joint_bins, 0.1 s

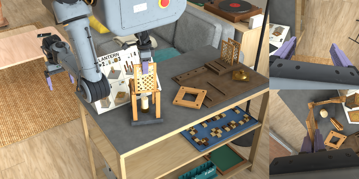R joints 73 7 -129 133 -70 -39 -34, 135 -95 1145, -1 0 -100, 93 -37 -1, 10. L joints -27 -2 6 127 4 -100 -10, 275 280 1131, 0 0 -100, 0 100 0, 94. Torso joints 781. Base. Camera -991 533 1966, 72 -36 -59, -48 -87 -5

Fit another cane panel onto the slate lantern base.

125 130 129 127 126 127 126 17 128 128 128 128 128 128 128 255 128 128 128 128
